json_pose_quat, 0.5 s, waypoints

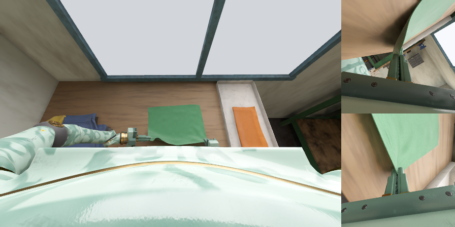R 263 -214 813, 66 7 -74, 74 1 67, 2. L 271 129 846, 9 -92 -38, 69 -21 69, 2. Base. Head 0 64. Camera 79 0 1576, 44 0 -90, 0 -100 0
{"right": {"position": [0.263, -0.214, 0.813], "rotation": [0.231, 0.648, 0.672, 0.274], "gripper": 0.002}, "left": {"position": [0.271, 0.129, 0.846], "rotation": [0.529, 0.760, 0.336, -0.172], "gripper": 0.002}, "base": [0.000, 0.000, 0.000], "head": [-0.001, 1.118]}

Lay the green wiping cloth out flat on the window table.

{"right": {"position": [0.255, -0.215, 0.806], "gripper": 0.017}, "left": {"position": [0.253, 0.130, 0.835], "rotation": [0.484, 0.767, 0.389, -0.160], "gripper": 0.017}}
